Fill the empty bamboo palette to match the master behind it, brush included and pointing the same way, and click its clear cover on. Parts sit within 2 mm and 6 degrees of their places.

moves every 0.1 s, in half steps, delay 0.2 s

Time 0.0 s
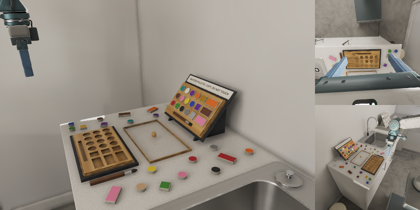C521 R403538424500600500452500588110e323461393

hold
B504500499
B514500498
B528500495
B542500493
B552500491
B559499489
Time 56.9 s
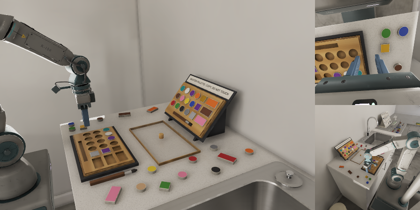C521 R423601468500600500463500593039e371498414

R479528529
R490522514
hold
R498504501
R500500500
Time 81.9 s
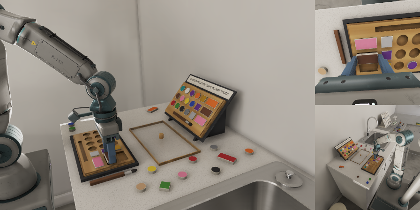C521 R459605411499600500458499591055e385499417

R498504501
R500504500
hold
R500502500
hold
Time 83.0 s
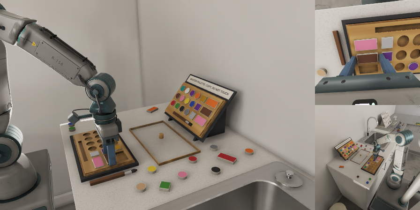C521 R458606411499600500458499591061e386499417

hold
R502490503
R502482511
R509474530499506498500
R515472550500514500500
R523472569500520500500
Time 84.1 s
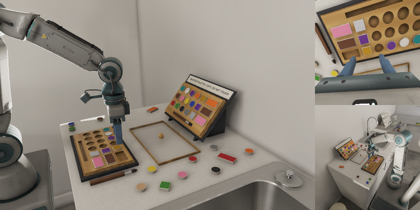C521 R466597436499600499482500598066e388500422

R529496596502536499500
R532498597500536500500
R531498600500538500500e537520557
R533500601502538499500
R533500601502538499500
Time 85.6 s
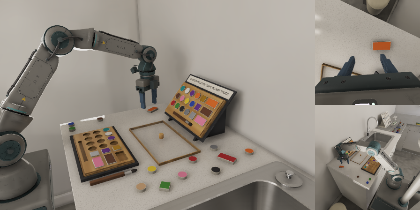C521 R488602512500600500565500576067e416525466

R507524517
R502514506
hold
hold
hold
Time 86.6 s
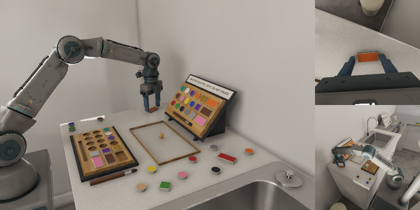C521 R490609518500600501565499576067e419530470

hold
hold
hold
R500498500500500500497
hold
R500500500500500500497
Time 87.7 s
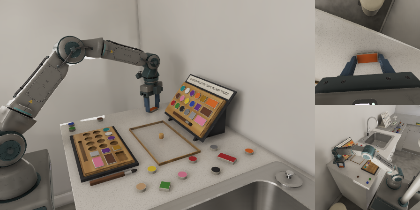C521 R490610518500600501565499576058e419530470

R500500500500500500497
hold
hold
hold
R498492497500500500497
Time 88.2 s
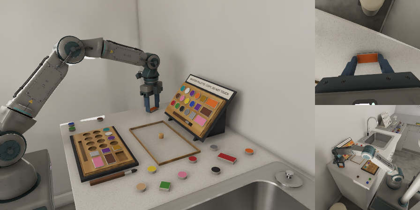C521 R490610518500600501565499576055e419530470

R495482489
R494470473
R490466453500498500500
R488468433500490500500
R484470419500482500500
R481474409498476501500
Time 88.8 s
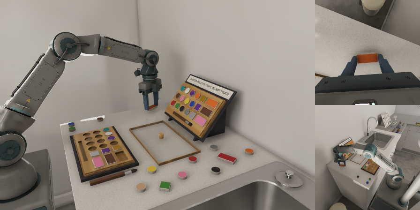C521 R488603509501600501562499578055e415523464

R481478404498472501500
R478484404498468501500
R478486404500466500500
R476488405500464500500
R477488406500464500500
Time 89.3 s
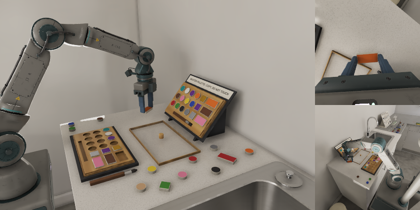C521 R483598487500600501543499590055e408511448

R478492404498464501500
R479494401498462501500
R479496401498462501500
R480494403500462500500
R479496405500464500500
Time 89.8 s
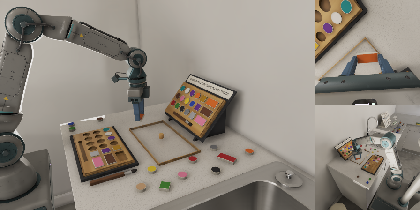C521 R478596462500600501510499599055e400504433

R478498404500464500500
R476504405498466501500
R476510405498468501500
R477514406498470501500
R478516411500472500500
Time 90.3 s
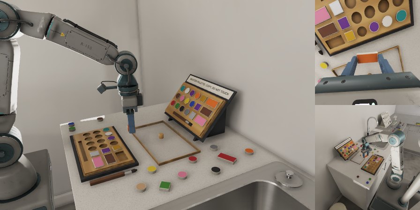C521 R472596436500600501478499598055e393501423

R481518426500476500500
R485522442500482500500
R492524464
R496522481
R500516493
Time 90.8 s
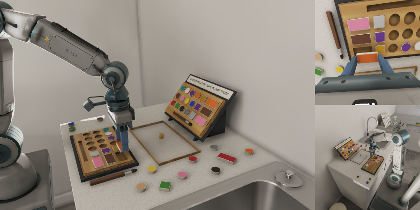C521 R467602416500600501458499591055e391500419

R501510497
R502506499
R500504500
hold
hold
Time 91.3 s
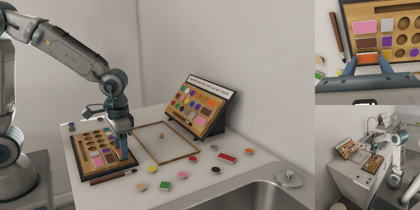C521 R468605415500600501458499591055e393501420

hold
hold
R500502500498498501500
hold
R500504500500500500500
R500504500
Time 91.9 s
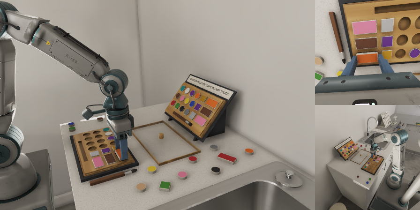C521 R468605415499600500457499590055e393501420

R500506500
hold
hold
hold
R500500500500500500506
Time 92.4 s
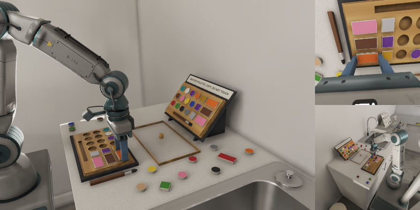C521 R468606415499600500458499591055e393501420

hold
hold
hold
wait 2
R502488499
R509476499
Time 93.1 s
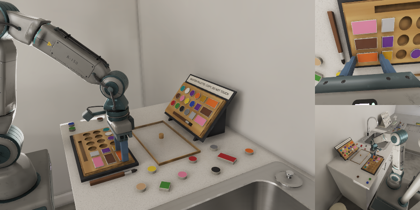C521 R467606415499600500458499591061e393501420

R528466495501502497500
R550464492501504494500
R576466492503506491500
R595470491503508491497
R607476490504510488507
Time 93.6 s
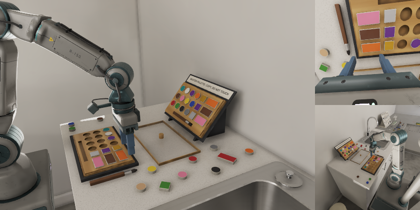C521 R480597414504600502461500592061e397502421

R611482490503510486497e568526519
R611490490503510483500e570530518
R611496492503512483500
R612502494505512482496
R613502496505512482500
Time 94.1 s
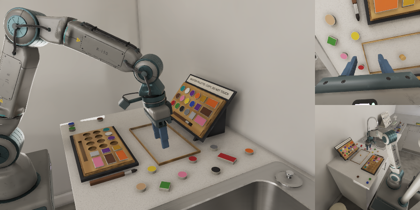C521 R509594412516599504470501595051e415509425

R613504498505512482497
R612504501503512483500
R613508503503510483497
R614514504504510485500
R613520506504510485497
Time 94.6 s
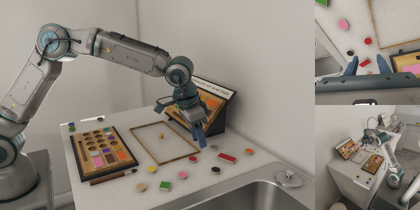C521 R535595412529596505479501598045e434521425

R610522510504510485500
R606526517504510485500
R601530521504508488500
R583532523502506492500
R563532525
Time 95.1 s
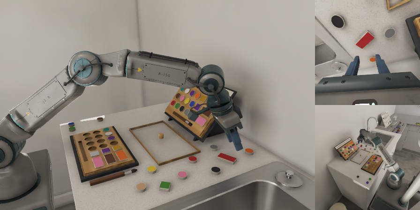C521 R563601415539592506487499599042e453543423

R542522522501500497503
R527516518501500497500
R514506510501500497497
hold
R500500500
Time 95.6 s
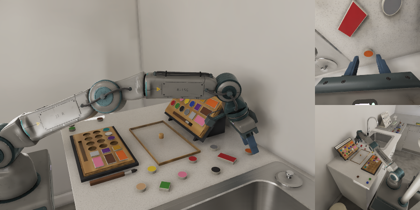C521 R573606420542591505488500599042e461559422

hold
hold
hold
R500508500500500500503
R498516501
R498516501500500500496
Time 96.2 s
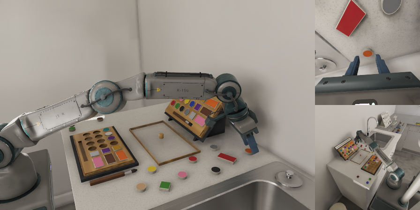C521 R573607420542591505488499599044e461559422

R498508501500500500497
R498504501
hold
hold
hold
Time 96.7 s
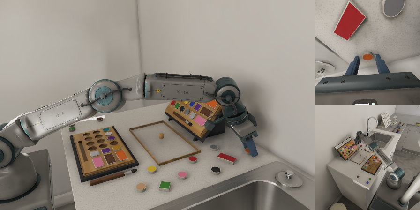C521 R573609421542591505488499599042e461558423

hold
R500500500500500500503
hold
hold
R500500500500500500496
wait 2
R500500500500500500496
hold
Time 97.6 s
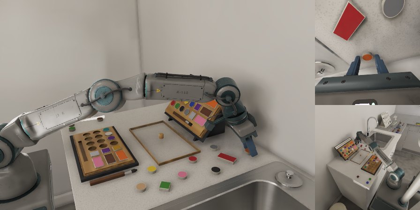C521 R573610421542591505488499599038e461558423

R500500500500500500496
hold
R500498500500500500496
hold
R500500500500500500496
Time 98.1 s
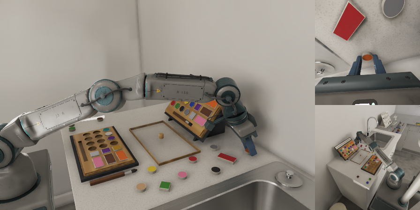C521 R573609421542591505488499599027e461558423

hold
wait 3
R495490496
R488480493
R474468486
R460460484
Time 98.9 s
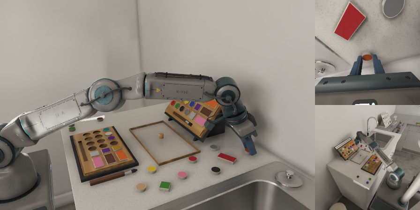C521 R572607420542591506488499599027e460556423

R439452481500506500500
R422452481500514500500e431400527
R409458484498518501500e422402534
R403466489499520503500e418412532
R400474495499522503500
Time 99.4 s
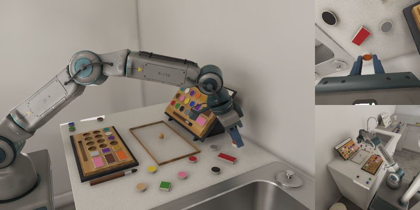C521 R556597416543590502496499600027e445532428

R400480503501524502500
R399486508498526501500
R397490509498528501500
R397492512499528503500
R398494514501530502500
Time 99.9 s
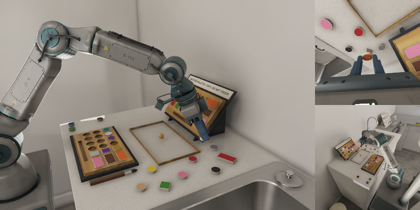C521 R529592416542590493518499598027e422514435

R398498516500530500500
R396500522498530501500
R399500525499530503500
R402502526499528503500
R403504528498528501500e425478486
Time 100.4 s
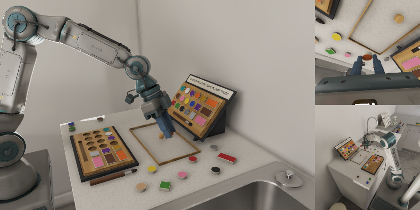C521 R502591421539591483543499590027e399505437

R402506530500528500500
R403510535500526500500
R403516532498526501500
R406520533498524501500
R410522532498522501500
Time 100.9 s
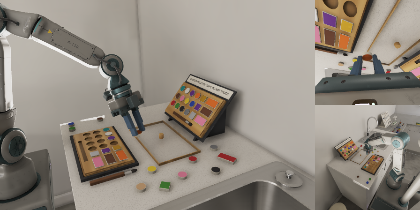C521 R477594428533591475563499578027e382499424

R426528526500516500500
R445532523500512500500
R467530515
R486524507
R497516502
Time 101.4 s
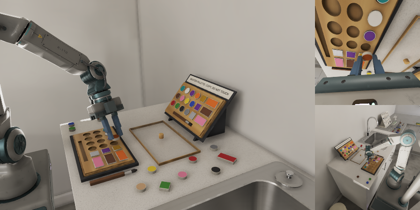C521 R459602435530591470572499569027e381499412

R499512503
hold
R500504500
hold
R500500500
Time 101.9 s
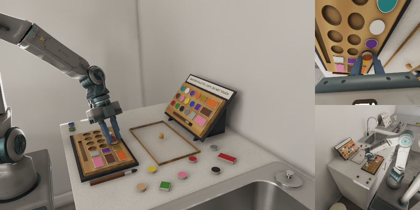C521 R459605435530591470572499569027e381499416

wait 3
R498500501
R498502501
R498504501
R501504502
R500504500
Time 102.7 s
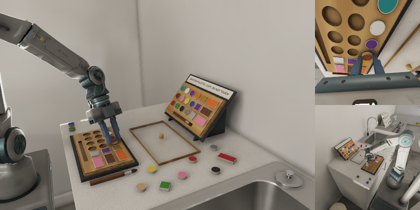C521 R458605435530591470572499569027e381499416

R502504499
hold
hold
hold
R500498500500500500515
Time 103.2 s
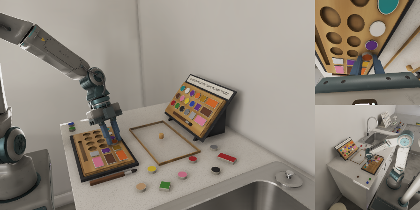C521 R459606435530591470572499569027e381499418

R500500500500500500508
R500500500500500500496
hold
R500500500500500500496
hold
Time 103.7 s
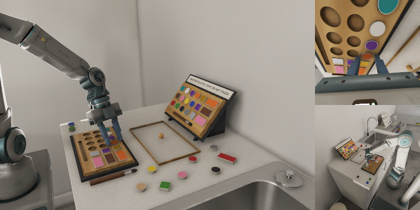C521 R459606435530591470572499569037e381499418

hold
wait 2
R502490499
R508478497
R520468491502500503500
R536464485507500507500
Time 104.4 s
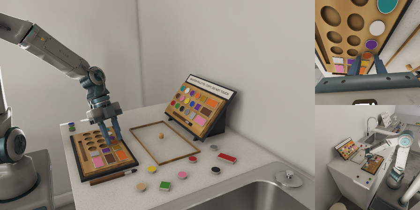C521 R459604435530591470572499569034e381499415

R557466478510498510500
R573470469510498510505
R583476470510496510500
R585484469512496511497
R587492468512496511500
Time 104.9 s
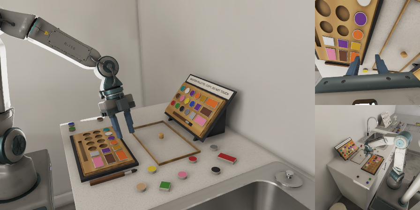C521 R474595429522595478571500570039e384500431

R590498468513496513500
R590502468513494513500
R589506464513496513500
R587510465513496513500
R588516466512496511505
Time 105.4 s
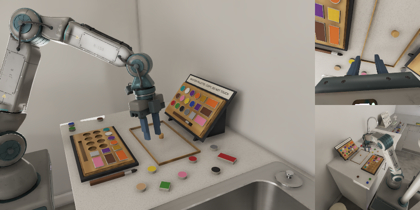C521 R500595420510599491569500573037e409510443

R588524466511496509500
R583528465511498509497
R570534472508498509500
R555538477505498504500
R534534489
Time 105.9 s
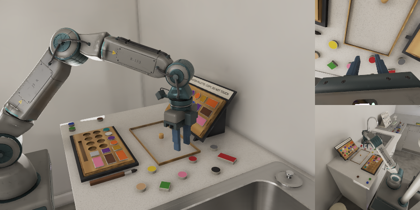C521 R520601413501600499567500575039e436526438

R515526494502500499500
R504514499
hold
R500500500
hold
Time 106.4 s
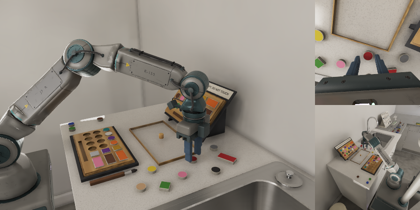C521 R524607411500600501566499575039e442531436

hold
R499506503
R501514504e505508511
R501518504
R499516503
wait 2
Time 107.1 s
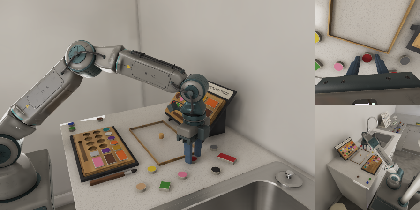C521 R524610412500600501566499575039e443533438

hold
R500500500498500501497
hold
R500500500500500500497
hold
R500500500500500500497
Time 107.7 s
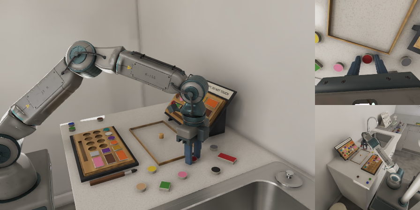C521 R524610412500600500566500575033e443533438

hold
R500500500500500500497
hold
R500500500500500500497
hold
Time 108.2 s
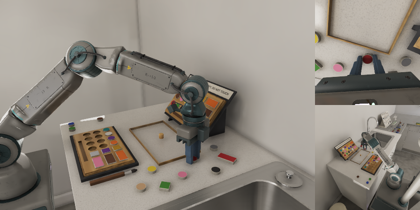C521 R524610412500600500566500575028e443533438

hold
R500498500500500500497
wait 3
R497490502
R489480505
R472468512
R454464522500498500500
